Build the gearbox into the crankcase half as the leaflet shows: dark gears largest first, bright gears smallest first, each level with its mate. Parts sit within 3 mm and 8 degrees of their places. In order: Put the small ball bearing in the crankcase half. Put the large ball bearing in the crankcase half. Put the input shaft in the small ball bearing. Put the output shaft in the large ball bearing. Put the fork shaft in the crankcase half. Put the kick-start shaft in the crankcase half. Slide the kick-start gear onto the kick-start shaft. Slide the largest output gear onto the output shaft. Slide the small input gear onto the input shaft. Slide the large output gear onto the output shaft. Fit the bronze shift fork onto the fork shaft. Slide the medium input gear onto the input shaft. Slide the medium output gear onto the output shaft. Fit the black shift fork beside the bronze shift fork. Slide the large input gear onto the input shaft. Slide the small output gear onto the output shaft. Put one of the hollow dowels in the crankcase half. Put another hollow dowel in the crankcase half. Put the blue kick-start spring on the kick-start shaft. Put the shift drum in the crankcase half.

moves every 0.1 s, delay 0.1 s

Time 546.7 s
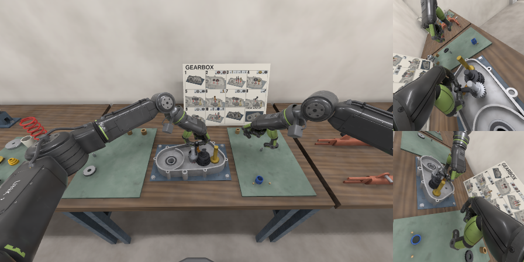C543 R555608346500600500423500564030t515516607i516578607m506543574r490540566l479539559e623560274 L501621355503600496400503493005t518468607i518440608m506455564r490458557l478459552e421575306 E500543

hold
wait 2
L500500499
L500502499
L500503499
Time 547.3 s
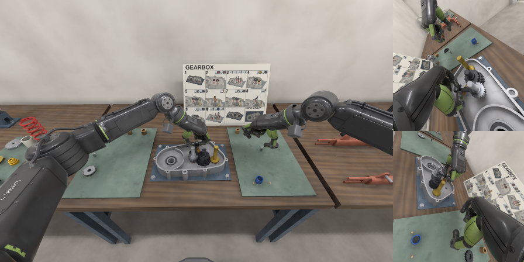C543 R555608346500600500423500564030t515516607i516578607m506543574r490540566l479539559e623560274 L502622355503600497400503493005t518468607i518440608m506455564r490457556l478458552e421576306 E500543

L499503499
L498502500
L498502500
hold
